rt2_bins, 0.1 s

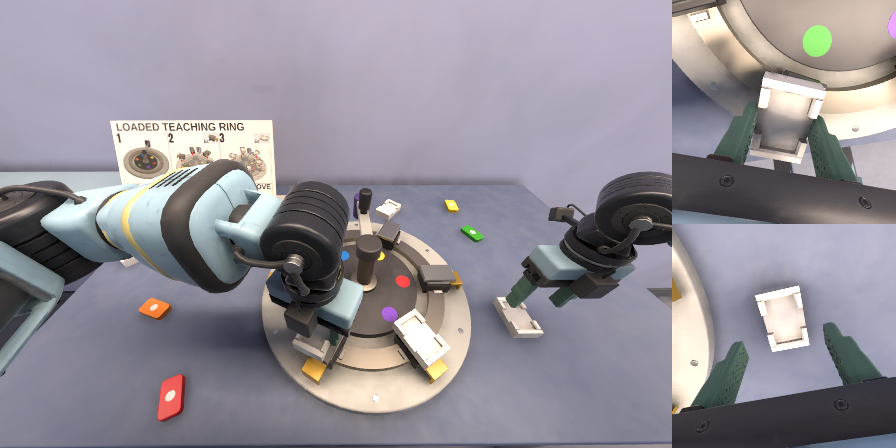R 429 -363 77, 0 1 -100, 2 -100 -1, 72. L 369 27 98, 0 1 -100, -41 -91 -1, 47. Base. Head 0 41. Camera 215 0 448, 75 0 -66, 0 -100 0

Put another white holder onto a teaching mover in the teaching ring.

0 128 128 128 128 128 128 88 127 125 128 128 128 123 166 128 128 128 128 128
